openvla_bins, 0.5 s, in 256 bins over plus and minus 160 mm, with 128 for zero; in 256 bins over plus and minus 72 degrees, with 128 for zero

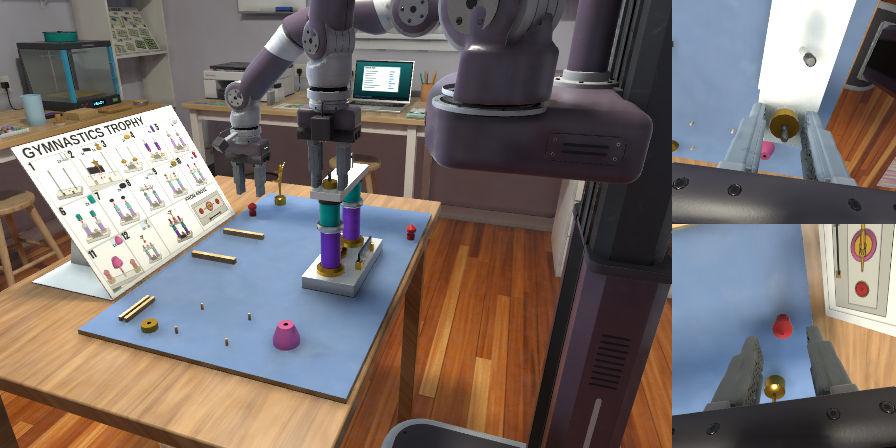R -206 -83 1173, 0 92 40, -94 -13 31, 42. L -11 -74 824, 0 92 40, 96 12 -27, 35. Base. Camera 471, 0 -92 -40

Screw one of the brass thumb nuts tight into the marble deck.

128 128 128 128 128 128 115 128 127 128 129 88 110 96 128 128 128
